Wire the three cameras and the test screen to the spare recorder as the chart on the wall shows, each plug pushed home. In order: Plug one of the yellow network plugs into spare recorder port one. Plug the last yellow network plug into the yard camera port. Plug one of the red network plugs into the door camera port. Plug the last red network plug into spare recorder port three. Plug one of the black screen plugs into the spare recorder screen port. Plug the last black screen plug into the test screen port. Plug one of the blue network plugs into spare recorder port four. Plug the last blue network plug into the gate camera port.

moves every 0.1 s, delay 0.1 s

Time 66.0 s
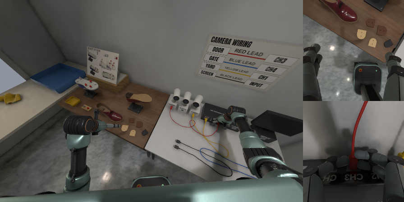C549 R634689350503599513408498540017t500482629i512514630m488516630e605610270 L433636318499591542600499506126t500575645i512426647m488426647e431632230

R497491495t500491501i500510501m500508501
R494482489t500497500m500503500
R490474482500499500500i500501500
R479471475501493500500
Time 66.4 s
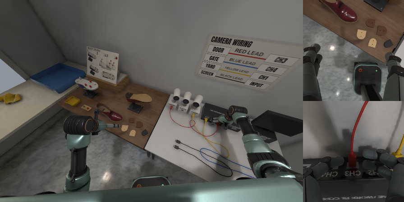C549 R632682345503599513408498540033t500474630i512524631m488524631e609610262 L433636318499591542600499506126t500575645i512426647m488426647e431632229

R465474471501486501500t500501500
R452484473500477502500
R445493478499470503500
R441500481499466503500
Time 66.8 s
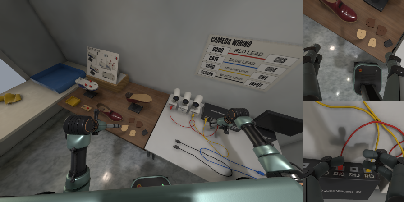C549 R615675336498599514401496511032t500475630i512524631m488524631e615609248 L433636318499591542600499506126t500575645i512426647m488426647e431632230

R440502482499465503500
R442503482499466503500
R443503483499466503500
R441505483499466503500
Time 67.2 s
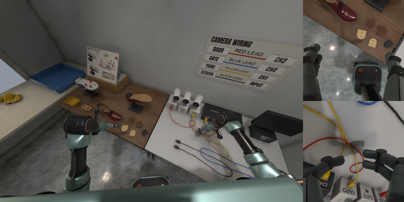C549 R591677328489599509407493463032t500475630i512524631m488524631e606617243 L433636318499591542600499506126t500575645i512426647m488426647e431632230

R440505484498466502500
R441506484498466502500
R443506484498466502500
R451504485498470501500
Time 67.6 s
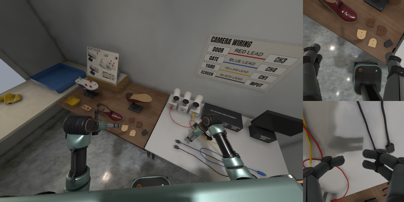C549 R567680321484599500435489425032t500475630i512524631m488524631e586628241 L433636318499591542600499506126t500575645i512426647m488426647e432632230

R459502488498476501500
R471502492499483501500
R480502494499489500500
R490501496500494500500
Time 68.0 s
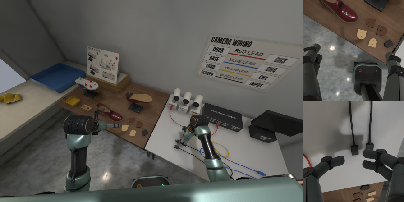C549 R553681317484598493458487410032t500475630i512524631m488524631e570632241 L433636318499591542600499506126t500575645i512426647m488426647e432632230

R496500498500498500500
hold
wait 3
R501499499
hold
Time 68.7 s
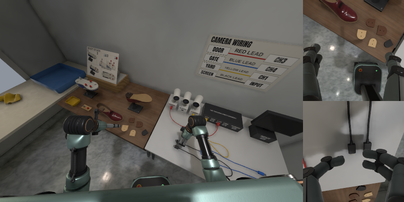C549 R552681317484598493460487409032t500475630i512524631m488524631e569632241 L433636318499591542600499506126t500575645i512426647m488426647e432632230

hold
hold
R500508500
R499517500
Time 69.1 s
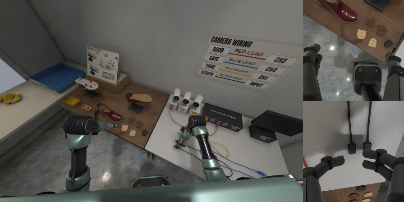C549 R552681317484598493460487409032t500475630i512524631m488524631e569632241 L433636318499591542600499506126t500575645i512426647m488426647e432632230

R497523500
R496525499
R497522499501500500500
R499517499
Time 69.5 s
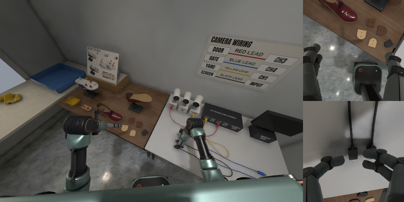C549 R551691317484598493460487410032t500475630i512524631m488524631e567632241 L433636318499591542600499506126t500575645i512426647m488426647e432632230

R500512499
R501508499
hold
R500501499
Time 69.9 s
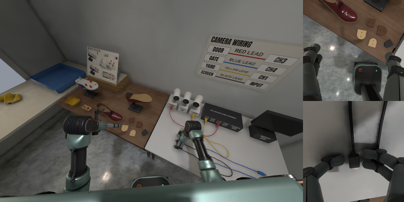C549 R551696317484598494460488409031t500476629i512524631m488524630e566632241 L433636318499591542600499506126t500575645i512426647m488426647e432632230

hold
hold
Rt500504500i500495500m500495500
hold
Ri500495500
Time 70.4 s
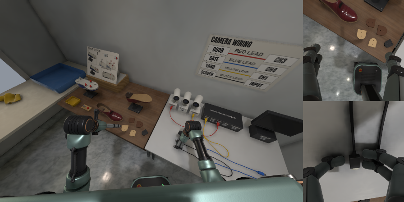C549 R551696317484599494460488409025t500478629i512521631m488521630e566632241 L433636318499591542600499506126t500575645i512426647m488426647e432632230

Rt500502501i500495500m500495500
Rt500502501i500495500m500495500
Rt500502501i500495500m500495500
Rt500503500i500495500m500495500
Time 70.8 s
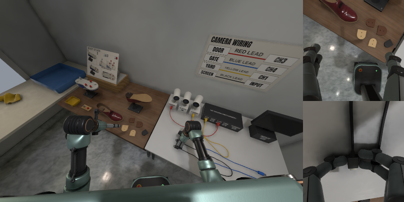C549 R551696317484599494460488409018t500480629i512515631m488516631e566632241 L433636318499591542600499506126t500575645i512426647m488426647e432632230

Rt500498500i500495500m500501500
Rt500499500i500499500m500499500
Rt500505498i500497498m500495498
Rt500511495i500494496m500490495
Rt500515492i500490494m500488493
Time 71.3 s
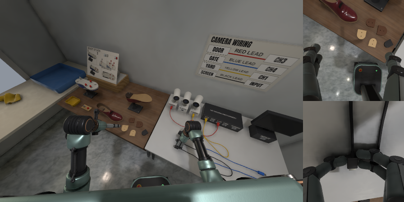C549 R551696317484599494460488409015t500481629i512512630m488515631e566632241 L433636318499591542600499506126t500575645i512426647m488426647e432632230

Rt500513493
Rt500514492i500491495m500487494
Ri500491496
hold
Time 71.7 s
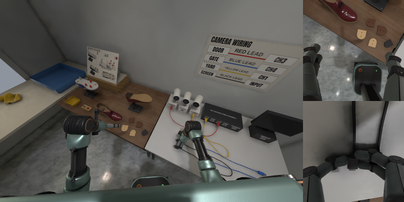C549 R551696317484598494460488409013t500482629i512510628m488514630e566632241 L433636318499591542600499506126t500575645i512426647m488426647e432632230

R500495499
R500486498
R512477499500505500500
R533473500500513499500
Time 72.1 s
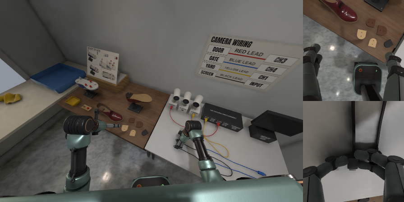C549 R551692317484598494459488410012t500482629i512509629m488514630e568632240 L433636318499591542600499506126t500575645i512426647m488426647e432632230

R551475503501520499500
R558482504501523499500
R560486504501524499500
R561487504500524499500
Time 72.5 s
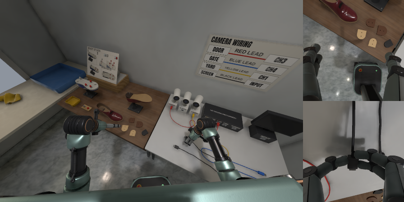C549 R572684319485599499435489425012t500482629i512509629m488514630e594625239 L433636318499591542600499506126t500575645i512426647m488426647e431632230

R559489503500524499500
R559490503501524499500
R562492502501525498500
R562495503501525498500
